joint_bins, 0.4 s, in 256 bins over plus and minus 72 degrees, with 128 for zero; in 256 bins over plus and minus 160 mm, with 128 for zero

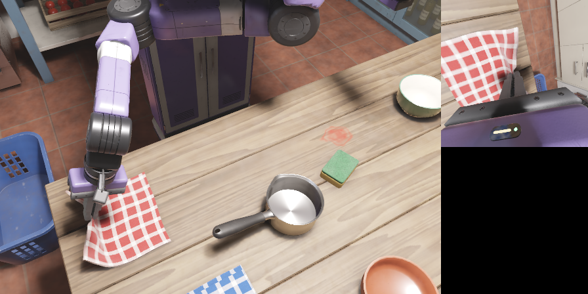R joints 122 87 -92 102 64 -82 -15, 438 -601 73, -3 -40 -92, -6 -92 40, 4. Torso joints 285. Camera 914 -504 823, -54 28 -80, 46 89 0

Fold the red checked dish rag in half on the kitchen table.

131 127 101 180 67 109 181 11 127
